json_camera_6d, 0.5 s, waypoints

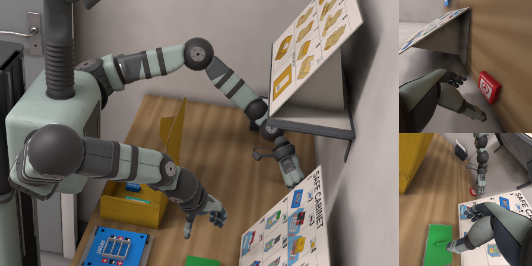R 3 215 1308, -11 83 54, 72 -31 62, 70, tips 12 -2 104, 17 81 105, 3 81 105, -11 81 102. L 288 171 1582, 56 70 44, 3 -54 84, 78, tips 13 6 105, 18 -85 106, 3 -85 105, -11 -85 102. Base. Camera 1812, 10 -83 -54
{"right": {"position": [0.003, 0.215, 1.308], "rotation": [-0.686, -0.459, 0.564, 0.719, -0.312, 0.621], "gripper": 0.070, "thumb": [0.012, -0.002, 0.104], "index": [0.017, 0.081, 0.105], "middle": [0.003, 0.081, 0.105], "ring": [-0.011, 0.081, 0.102]}, "left": {"position": [0.288, 0.171, 1.582], "rotation": [-0.827, 0.459, 0.325, 0.027, -0.545, 0.838], "gripper": 0.078, "thumb": [0.013, 0.006, 0.105], "index": [0.018, -0.085, 0.106], "middle": [0.003, -0.085, 0.105], "ring": [-0.011, -0.085, 0.102]}, "base": [0.000, 0.000, 0.000]}

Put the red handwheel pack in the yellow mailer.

{"right": {"position": [0.003, 0.215, 1.308], "rotation": [-0.686, -0.459, 0.564, 0.719, -0.312, 0.621], "gripper": 0.071, "thumb": [0.012, -0.002, 0.104], "index": [0.017, 0.082, 0.105], "middle": [0.003, 0.081, 0.105], "ring": [-0.011, 0.082, 0.102]}, "left": {"position": [0.280, 0.205, 1.606], "rotation": [-0.827, 0.470, 0.308, 0.001, -0.548, 0.837], "gripper": 0.078, "thumb": [0.013, 0.006, 0.105], "index": [0.018, -0.085, 0.105], "middle": [0.003, -0.085, 0.105], "ring": [-0.011, -0.085, 0.102]}, "base": [0.000, 0.000, 0.000]}
